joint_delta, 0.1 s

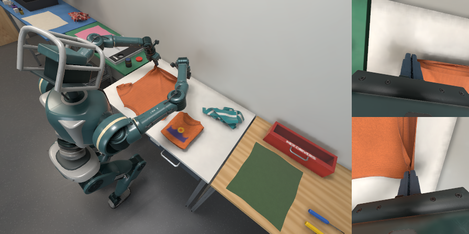R joints 99 16 -101 54 -88 72 -69, 671 -126 874, 33 4 -94, 90 29 33, 2. L joints 106 18 -115 57 -79 63 35, 679 147 875, 39 -3 -92, -6 -100 1, 2. Torso joints 250. Base. Camera -128 -610 1690, 51 33 -80, 63 -77 9

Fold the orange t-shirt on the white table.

R502506500508493488587498 L501499501499500500503499
